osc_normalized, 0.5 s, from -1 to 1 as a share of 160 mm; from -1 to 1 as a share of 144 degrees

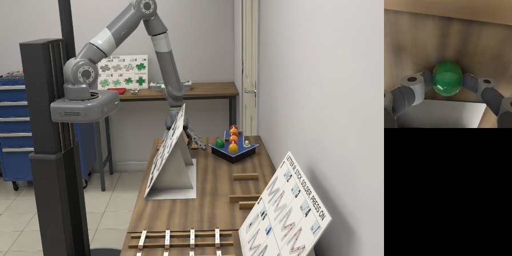R 406 226 28, 6 -11 -99, 97 26 3, 35, tips 0 -31 175, 30 118 163, 0 27 177, -30 116 164. Base. Camera 873 -1678 700, -20 94 -28, 98 20 -3

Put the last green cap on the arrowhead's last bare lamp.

[0.067, 0.042, 0.410, 0.001, 0.003, 0.048, 0.74, 0.000, 0.000, 0.000, 0.000, -0.047, 0.030, 0.000, 0.000, 0.000, 0.000, -0.040, 0.036, 0.000, 0.000, 0.000]
